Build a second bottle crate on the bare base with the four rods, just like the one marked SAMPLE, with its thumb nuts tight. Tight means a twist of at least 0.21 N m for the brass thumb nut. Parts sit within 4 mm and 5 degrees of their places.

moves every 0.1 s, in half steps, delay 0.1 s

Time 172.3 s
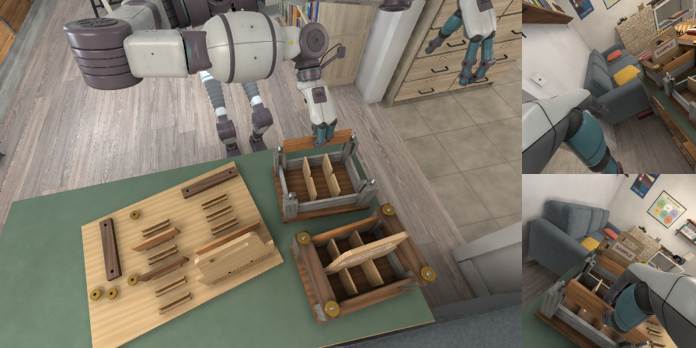C560 R527647369498600494520494402003t522546653i534570654m509569654e414571367 L616618403500600500466500594119t521514652i530370654m506370654e618628521

R501502498500498500500
R500502500500500500500
hold
R501500503500502500500
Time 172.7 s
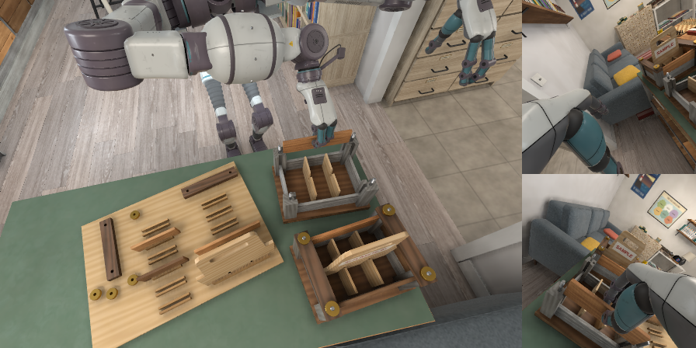C560 R527648369498600494521494402003t522546653i534570654m509569654e414571367 L616618403500600500466500594119t521514652i530370654m506370654e618628521

R501500503
R499502502
hold
R501502498
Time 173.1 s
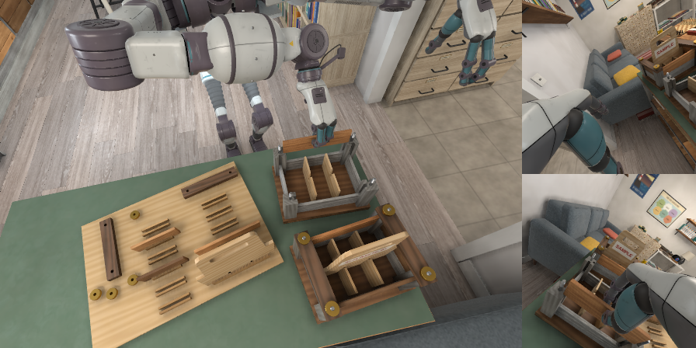C560 R527648369498600494520494402003t522546653i534570654m509569654e414571367 L616618403500600500466500594119t521514652i530370654m506370654e618628521

R501504498
hold
R500504500
hold
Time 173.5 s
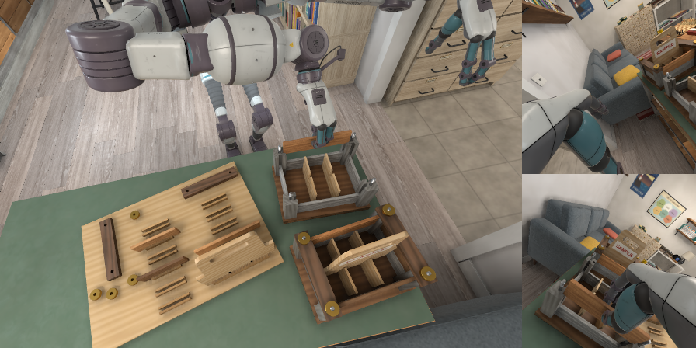C560 R527649369498600494520494402003t522546653i534570654m509569654e414572367 L616618403500600500466500594119t521514652i530370654m506370654e618628521

hold
hold
R500522500500498500500
R500544500e509520496
R500554500e509518496
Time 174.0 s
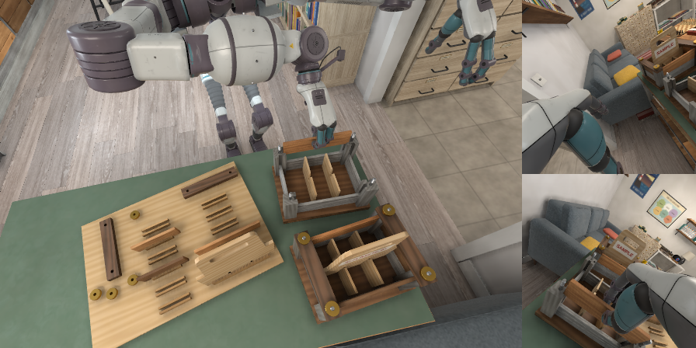C560 R527651369498600494520494402003t522546653i534570654m509569654e415573367 L616618403500600500466500594119t521514652i530370654m506370654e618628521

R500546500e509520496
R500534500
R500520500t499519493i499492497m498488494
hold
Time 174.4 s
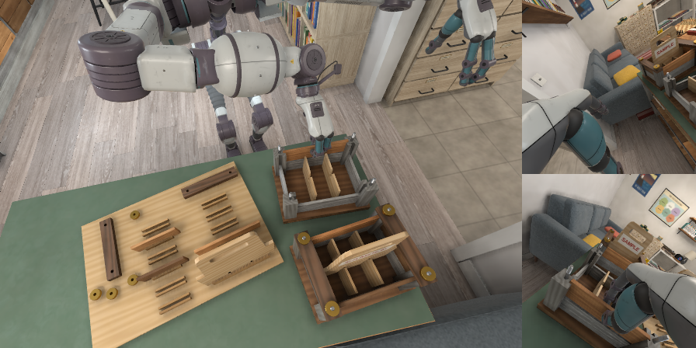C560 R528661369498600494521494402003t522546653i534570654m509569654e416577366 L616618403500600500466500594119t521514652i530370654m506370654e618628522

R500502500
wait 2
Rt500510497i499496498m500494497
R498500499t501500500i499500500m500499500
Rt500499500i500501500m500501500
hold
